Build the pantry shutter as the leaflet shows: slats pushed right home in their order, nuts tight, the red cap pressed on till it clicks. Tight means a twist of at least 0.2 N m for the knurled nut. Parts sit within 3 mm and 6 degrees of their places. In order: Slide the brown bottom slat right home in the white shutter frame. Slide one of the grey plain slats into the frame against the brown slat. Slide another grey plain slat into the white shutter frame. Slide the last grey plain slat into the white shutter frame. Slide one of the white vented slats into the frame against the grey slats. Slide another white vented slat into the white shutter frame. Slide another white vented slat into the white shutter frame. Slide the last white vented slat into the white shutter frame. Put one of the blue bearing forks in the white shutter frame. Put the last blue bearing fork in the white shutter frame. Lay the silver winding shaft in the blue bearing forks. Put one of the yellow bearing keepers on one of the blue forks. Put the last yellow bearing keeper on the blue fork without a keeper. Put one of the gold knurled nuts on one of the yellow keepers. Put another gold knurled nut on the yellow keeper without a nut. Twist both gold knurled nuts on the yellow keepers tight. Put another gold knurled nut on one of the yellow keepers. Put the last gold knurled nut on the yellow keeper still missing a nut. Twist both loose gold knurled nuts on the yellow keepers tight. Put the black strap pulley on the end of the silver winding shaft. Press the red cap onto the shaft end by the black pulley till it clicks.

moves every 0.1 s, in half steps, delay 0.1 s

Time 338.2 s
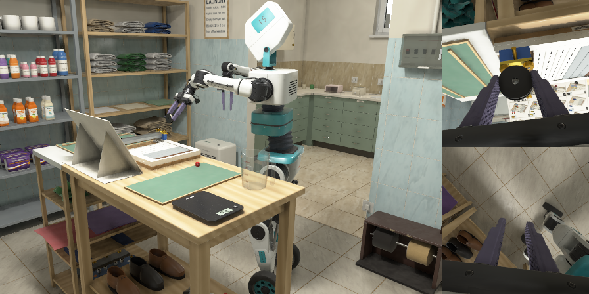C515 R511600843501600500600499497034e565549893 L427604785449570451570501429053e477543746

L500526496
L497550494
L498566496
L498570496
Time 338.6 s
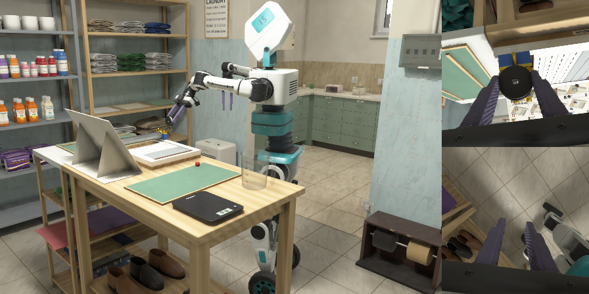C515 R511600843501600500600499497034e565549893 L427610784449571451570501429053e477546746

L500564498
L500550500500500500500
L500534500e503516510
L495516495e500502500
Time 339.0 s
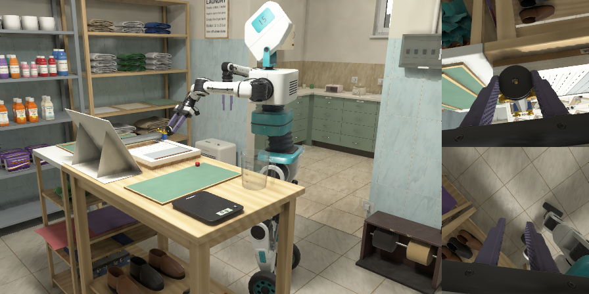C515 R511600843501600500600499497034e565549893 L426624783449570450570500429053e477554747

L491504491
L489500489
L489500489
L493498493
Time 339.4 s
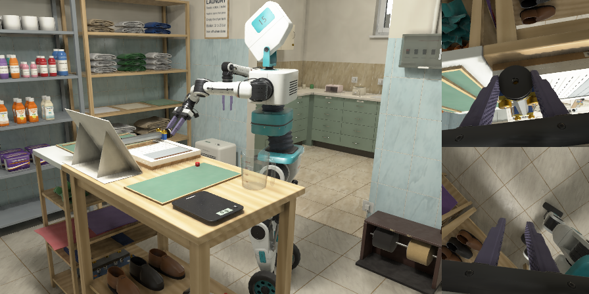C515 R511600843501600500600499497034e565549893 L424626781449570450570500429053e476554746

hold
hold
hold
L491500491
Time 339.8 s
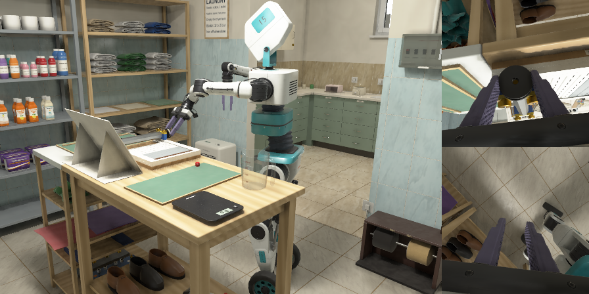C515 R511600843501600500600499497034e565549893 L424626781449571450570500429053e476554745

L484500484
L480500480
L482500482500500500515
L489500489
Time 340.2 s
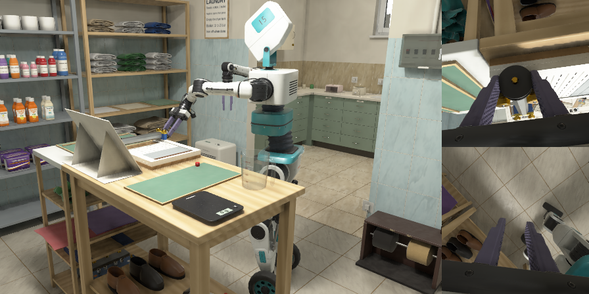C515 R511600843501600500600499497034e565549893 L420626778449571450570500429053e475554743

hold
hold
hold
hold
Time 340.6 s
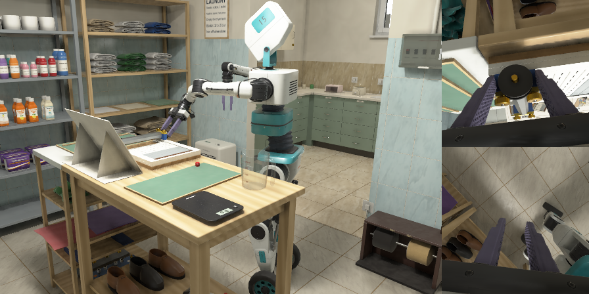C515 R511600843501600500600499497034e565549893 L420626777449571450570500429068e475554742

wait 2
L509490507
L518478516
L525468523502500498500
L533466520505498495500
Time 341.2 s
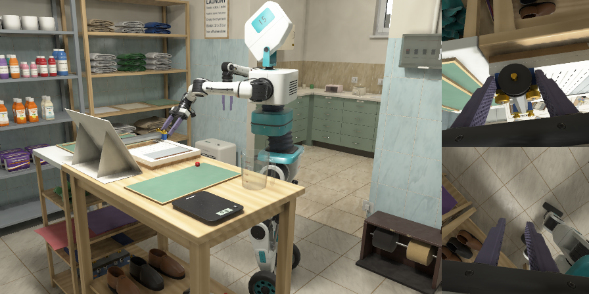C515 R511600843501600500600499497034e565549893 L421624778449571450570500429068e475553743

L547470503511496489500e491468473
L560474481516496484500e479464442
L571480455522494479500e473468408
L579488438525492475470
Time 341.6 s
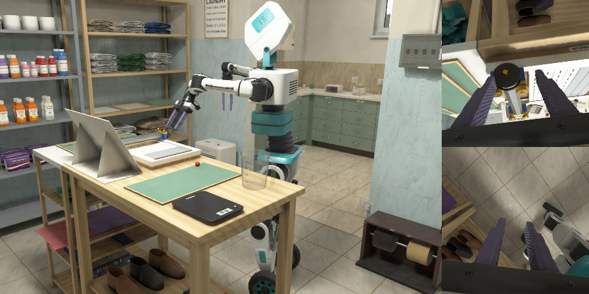C515 R511600843501600500600499497034e565549893 L431617779455578456571501430068e473547737

L580494426527492473500
L575498421527492473500
L571500417527490473500
L567504416527490473500e520508359
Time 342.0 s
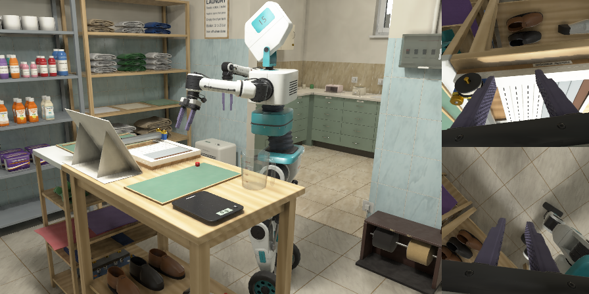C515 R511600843501600500600499497034e565549893 L448615764472592471575502434058e469545709

L562508414527492475500
L560508410527492475500
L554510409529492474500
L548510408529492474500
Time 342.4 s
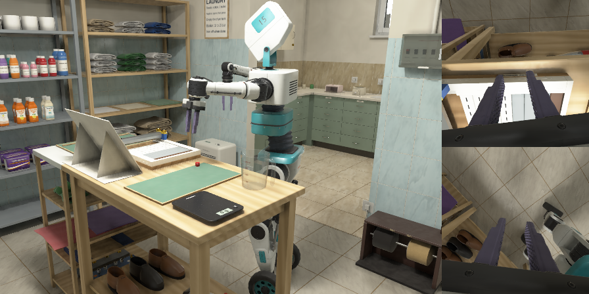C515 R511600843501600500600499497034e565549893 L462616746491599491579502438038e477548678

L543512406529492474500
L537512405529492476500
L531514404530492478500
L525514404530492478500
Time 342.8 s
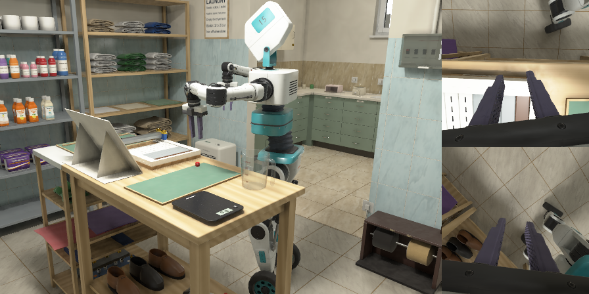C515 R511600843501600500600499497034e565549893 L471618725508599514582501443038e500553649

L521514405530492478500
L515514404530494480500e587504468
Re498502500 L509516402530494480500e564508480
L505516405530494480500
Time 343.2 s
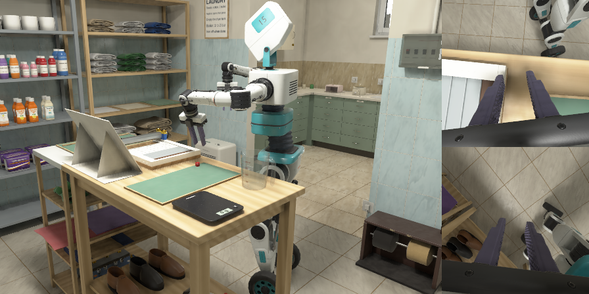C515 R511600843501600500600499497034e565549893 L476621702523589540586501449038e527555637

L500516411528494483500
L499514420524494485500
L499510436519496490500
L499508454513498492500
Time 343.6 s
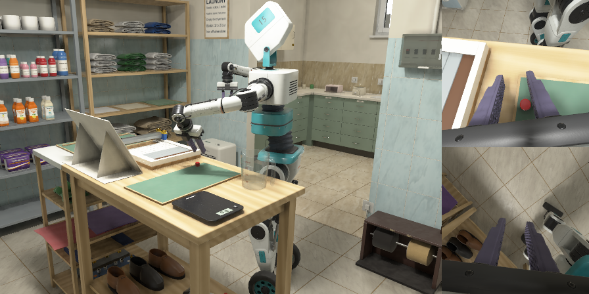C515 R511600843501600500600499497034e565549893 L476624683530575559589501454038e528555636

L497506476507500495500
hold
hold
L502500502498500500500
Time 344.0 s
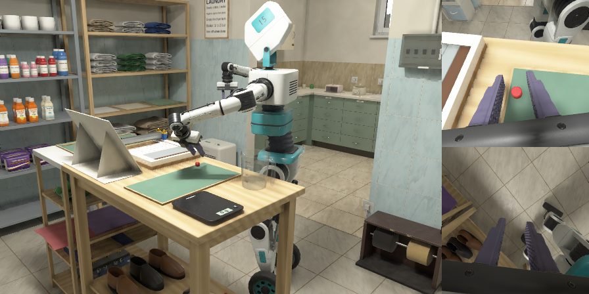C515 R511600843501600500600499497034e565549893 L476625678532570563589501455038e526555637

hold
L500500500
hold
hold
L496512500
